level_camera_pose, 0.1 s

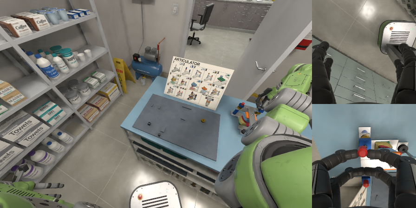R 646 558 441, -7 100 2, -38 0 -92, 10, tips 19 -15 131, 18 11 131, -18 6 129, -18 -6 130. L -486 608 11, 0 100 0, 98 0 17, 126, tips 18 74 147, 18 -74 147, -18 -74 147, -18 74 147. Base. Head -10 50. Camera 695, 0 77 64, 100 0 0
R662640360493600502462500408010t500500500i500500500m500500500r500500500 L379652253500600500598500517126t500500500i500500500m500500500r500500500 B500500500 E500500

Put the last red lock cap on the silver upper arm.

R661641359493600503462500408000t500506497i502489493m500493496r500507495
